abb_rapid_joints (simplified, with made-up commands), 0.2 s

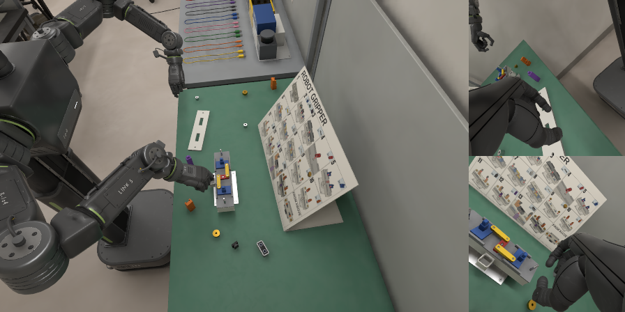R joints 102 57 -117 123 48 -61 80, 500 -202 202, 0 0 -100, 100 1 0, 9, tips 15 24 91, 15 54 91, 5 37 62, -8 34 56, -18 33 50. L joints 94 76 -119 107 125 -54 -82, 391 287 137, -1 -2 -100, 4 100 -2, 16, tips 13 -19 104, 13 -59 105, 5 -36 63, -9 -33 56, -18 -33 50. Torso joints 799. Base. Camera 621 -592 912, -1 56 -83, 100 -7 -7
T_ROB_R: MoveAbsJ [102.4,57.4,-116.8,123.2,48.1,-60.8,80.0], v10, fine, tool0;
T_ROB_R: g_MoveTo 8.6;
T_ROB_R: Set_thumb [15.0,24.2,90.7];
T_ROB_R: Set_index [15.1,54.0,91.4];
T_ROB_R: Set_middle [5.3,36.7,62.1];
T_ROB_R: Set_ring [-8.0,34.2,55.5];
T_ROB_R: Set_little [-18.1,33.0,50.0];
T_ROB_L: MoveAbsJ [94.4,76.4,-118.8,107.5,124.9,-53.6,-81.6], v10, fine, tool0;
T_ROB_L: g_MoveTo 15.9;
T_ROB_L: Set_thumb [12.8,-19.1,104.3];
T_ROB_L: Set_index [13.1,-58.7,105.2];
T_ROB_L: Set_middle [5.1,-36.5,62.5];
T_ROB_L: Set_ring [-8.5,-33.4,55.8];
T_ROB_L: Set_little [-18.1,-33.1,49.7];
Set_torso [799.5];
Set_base [0.0,0.0,0.0];

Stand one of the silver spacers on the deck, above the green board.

T_ROB_R: MoveAbsJ [102.5,57.4,-116.7,123.2,48.3,-60.9,79.9], v10, fine, tool0;
T_ROB_R: g_MoveTo 8.9;
T_ROB_R: Set_thumb [15.1,23.8,90.7];
T_ROB_R: Set_index [15.1,53.9,91.3];
T_ROB_R: Set_middle [5.3,36.4,62.0];
T_ROB_R: Set_ring [-8.0,34.2,55.6];
T_ROB_R: Set_little [-17.8,33.0,49.5];
T_ROB_L: MoveAbsJ [92.5,75.6,-121.7,94.5,130.9,-45.1,-79.8], v300, fine, tool0;
T_ROB_L: g_MoveTo 16.0;
T_ROB_L: Set_thumb [12.9,-19.3,104.3];
T_ROB_L: Set_index [12.7,-58.2,105.5];
T_ROB_L: Set_middle [5.1,-36.6,62.9];
T_ROB_L: Set_ring [-8.6,-33.9,55.5];
T_ROB_L: Set_little [-17.7,-33.1,48.9];
Set_torso [798.4];
Set_base [-0.1,0.1,0.0];
